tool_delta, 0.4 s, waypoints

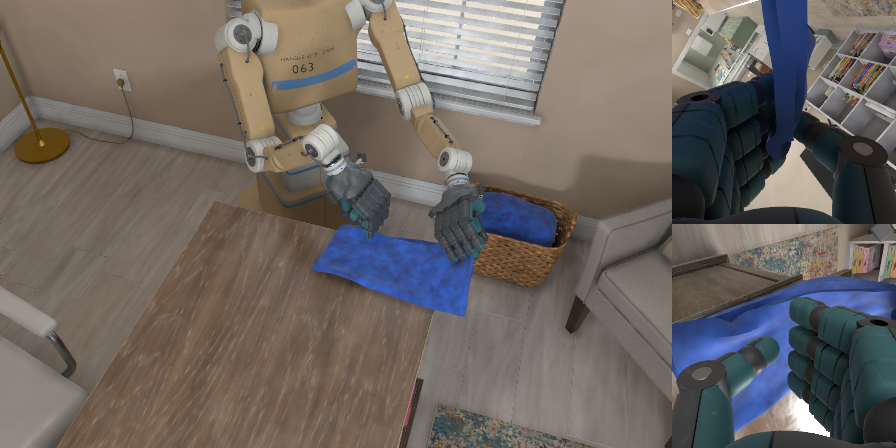R 96 1283 1198, 51 81 -30, 70 -59 -40, 8, tips 0 -18 180, 43 16 183, 14 16 183, -14 16 183, -43 16 183. L 341 1247 1073, 4 25 -97, 79 59 18, 1, tips 0 18 181, 43 -9 184, 14 -9 184, -14 -9 184, -43 -9 184. Camera 2145, 0 73 68, 100 0 0

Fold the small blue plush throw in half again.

R490486508506500500501t500499500i500501500m500501500r500501500l500501500 L500499500500500500499t500485494i500506498m500506498r500506498l500506498
